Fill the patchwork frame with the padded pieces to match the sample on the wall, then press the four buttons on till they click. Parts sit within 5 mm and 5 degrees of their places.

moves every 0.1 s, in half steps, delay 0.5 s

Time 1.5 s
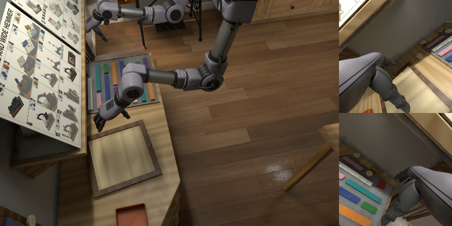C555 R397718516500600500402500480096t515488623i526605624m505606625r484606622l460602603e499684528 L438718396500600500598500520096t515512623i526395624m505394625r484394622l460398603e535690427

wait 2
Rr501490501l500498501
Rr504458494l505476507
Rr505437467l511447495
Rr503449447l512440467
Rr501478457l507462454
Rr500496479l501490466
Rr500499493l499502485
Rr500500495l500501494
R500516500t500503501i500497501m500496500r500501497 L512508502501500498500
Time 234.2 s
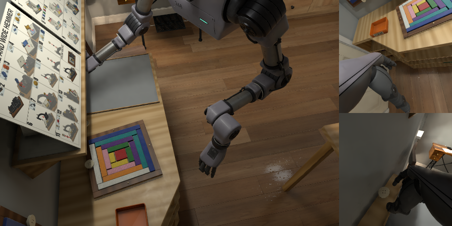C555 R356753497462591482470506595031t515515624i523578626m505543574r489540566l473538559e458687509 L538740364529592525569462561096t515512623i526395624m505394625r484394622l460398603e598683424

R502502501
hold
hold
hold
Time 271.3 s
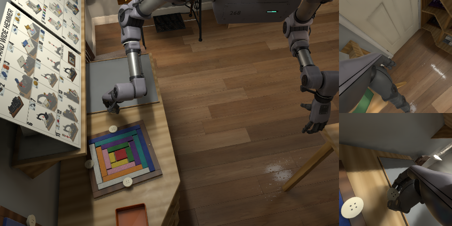C555 R428751431500600500423500564033t514520625i522569626m505568625r488542557l472539552e456663487 L644740410499592538497462592096t515512623i526395624m505394625r484394622l460398603e635683494

R577500432
R577500434500498500500
R570502440
R556502452
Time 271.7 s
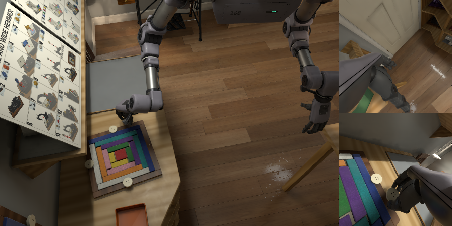C555 R445751416500600500423500563033t514520625i522569626m505568625r488542557l472539552e475680479 L644740410499592538497462592096t515512623i526395624m505394625r484394622l460398603e635683494

R545502459
R528506474
R515508486
R506506496
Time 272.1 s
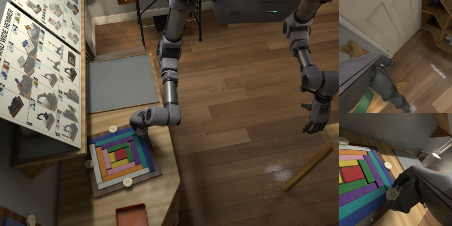C555 R462751401500600500422500562033t514520625i522569626m505568625r488542557l472539552e495691466 L644740410499592538497462592096t515512623i526395624m505394625r484394622l460398603e635683494

R501504498498500499500
hold
R499500502
hold
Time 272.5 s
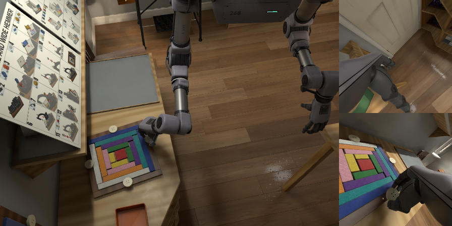C555 R471752394500600501422500562033t514520625i522569626m505568625r488542557l472539552e506693457 L644740410499592538497462592096t515512623i526395624m505394625r484394622l460398603e635683494

hold
R497508490496502505500
R496516482493506508500
R499516485
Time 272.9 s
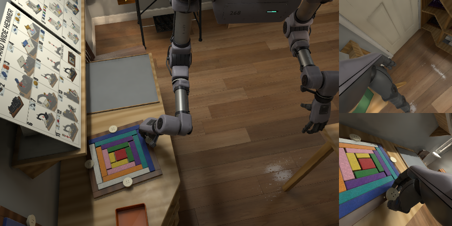C555 R471753393500600500422500562033t514520625i522569626m505568625r488542557l472539552e506693457 L644740410499592538497462592096t515512623i526395624m505394625r484394622l460398603e636683494

R499514496
R499512502
R500510500
R500510500
R500510500
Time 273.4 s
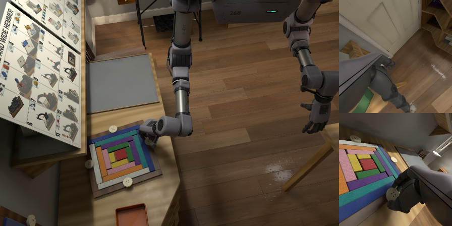C555 R471755391497600497423500564033t514520625i522569626m505568625r488542557l472539552e507693455 L644740410499592538497462592096t515512623i526395624m505394625r484394622l460398603e636683494

hold
hold
hold
hold
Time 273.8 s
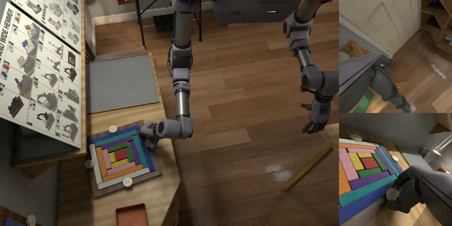C555 R471757391497600497423499564033t514520625i522569626m505568625r488542557l472539552e507693454 L644740410499592538497462592096t515512623i526395624m505394625r484394622l460398603e636683494

Rt501508499i500496499m500499500
Rt500503500i500499500
Rt500499500i500501500m500501500
hold
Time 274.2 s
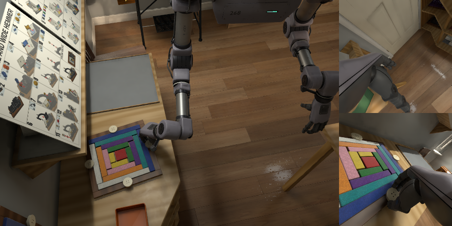C555 R471759391497600497423500564033t515520625i522569626m505568625r488542557l472539552e507693454 L644740410499592538497462592096t515512623i526395624m505394625r484394622l460398603e636683494

Rt500499500i500501500m500501500
Rt500499500i500501500m500501500
Rt500497500i500503500m500503500
Rt500495500i501508500m500508500r500499503l500499502
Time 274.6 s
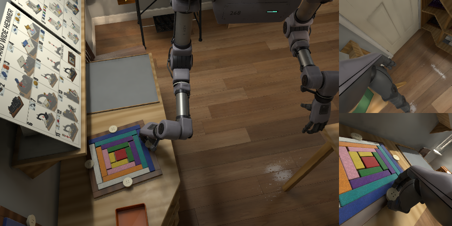C555 R471759391497600497423500564034t514520625i522569626m505569625r488542557l472539552e507693454 L644740410499592538497462592096t515512623i526395624m505394625r484394622l460398603e636683494

Ri501508500m500508500r500499505l500499504
Rt501498500r500498506l500499505
Rt501501500r500499505l500499505
Rr500499504l500499504
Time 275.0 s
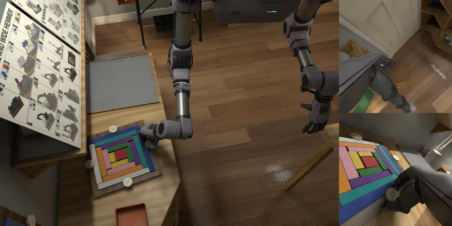C555 R471759391497600497423500564037t514518625i523571626m505570625r488542557l472539552e507693454 L644740410499592538497462592096t515512623i526395624m505394625r484394622l460398603e636683494

hold
R500488500
R501478498r500500501
R510478489498500495500
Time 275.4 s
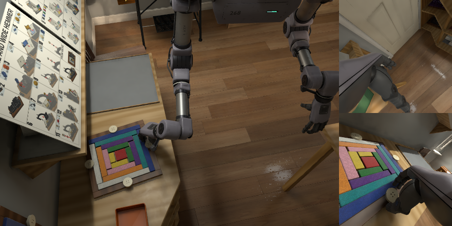C555 R471759391497600497423500564049t515514625i523579626m505578625r489540562l473538556e507693454 L644740410499592538497462592096t515512623i526395624m505394625r484394622l460398603e636683494

R522484480498500489500
R526494475497500484500
R525502477497500486500
R515512488499500491500
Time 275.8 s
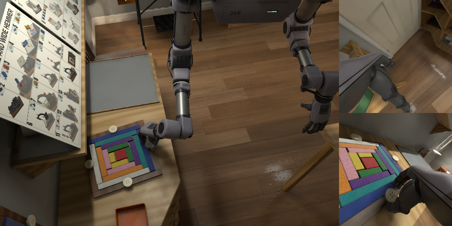C555 R471757391497600497423500564048t515515625i523579626m505578625r489540565l473537559e507693454 L644740410499592538497462592096t515512623i526395624m505394625r484394622l460398603e636683494

R506520496
R500518500
R500516500
Ri500501500
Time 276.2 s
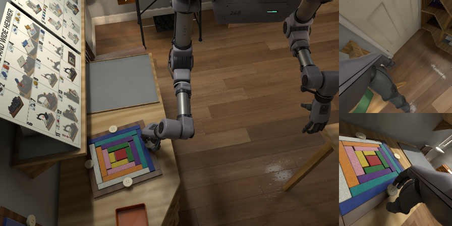C555 R475754386505600494424508564048t515515625i523579626m505578625r489540566l473537559e508693453 L644740410499592538497462592096t515512623i526395624m505394625r484394622l460398603e636683494

R503512499i500502500m500502501
R503492499m500503501
R503474499
R500474500m500501500
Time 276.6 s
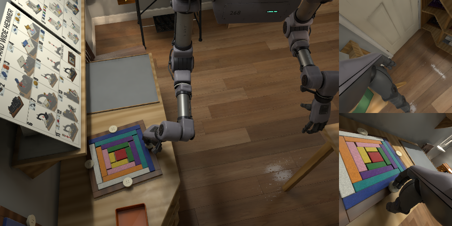C555 R477757386507600495424508564047t515515625i523577625m505577625r489540566l473537559e508693451 L644740410499592538497462592096t515512623i526395624m505394625r484394622l460398603e636683494

hold
Rm500499500
hold
R499496502
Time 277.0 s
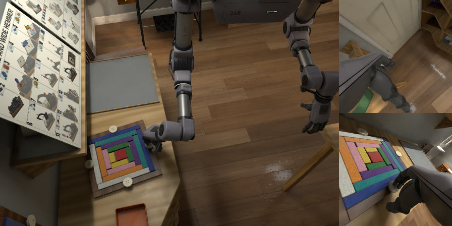C555 R477755385507600495424509564049t515515625i523579625m505579625r489540566l473537559e509693451 L644740410499592538497462592096t515512623i526395624m505394625r484394622l460398603e635684494

R501478504
R504458512
R513454541
R525460573
R531478592
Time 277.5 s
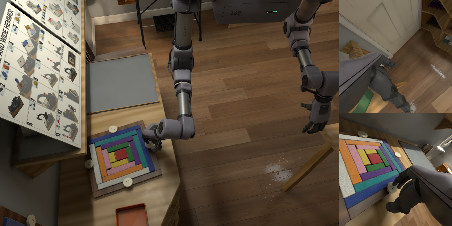C555 R477753385508600494424510564048t515515625i523579625m505579625r489540566l473537559e508693451 L644740410499592538497462592096t515512623i526395624m505394625r484394622l460398603e636683494

R534492595
R531498585
R527496578
R520492558
